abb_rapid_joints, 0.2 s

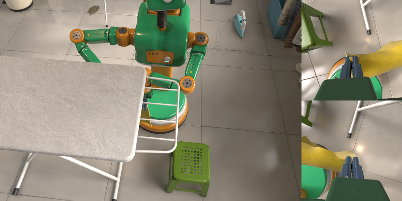R joints 87 91 -115 137 -118 62 -140, 270 -260 473, 19 6 -98, 21 -98 -1, 3. L joints 67 -6 -94 101 56 -94 97, 274 -68 472, 20 -3 -98, -18 -98 -1, 3. Torso joints 422. Camera 944 49 1574, -55 -7 -84, -11 99 -1
T_ROB_R: MoveAbsJ [87.1,90.8,-114.8,136.7,-118.3,61.8,-139.8], vmax, fine, tool0;
T_ROB_R: g_MoveTo 2.6;
T_ROB_L: MoveAbsJ [67.4,-5.9,-94.5,101.4,55.7,-94.5,96.7], vmax, fine, tool0;
T_ROB_L: g_MoveTo 2.8;
Set_torso [422.3];

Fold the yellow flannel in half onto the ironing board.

T_ROB_R: MoveAbsJ [87.2,90.6,-114.7,136.8,-118.3,62.4,-139.6], vmax, fine, tool0;
T_ROB_R: g_MoveTo 0.8;
T_ROB_L: MoveAbsJ [67.5,-5.9,-94.5,101.4,55.9,-94.6,96.5], vmax, fine, tool0;
T_ROB_L: g_MoveTo 0.0;
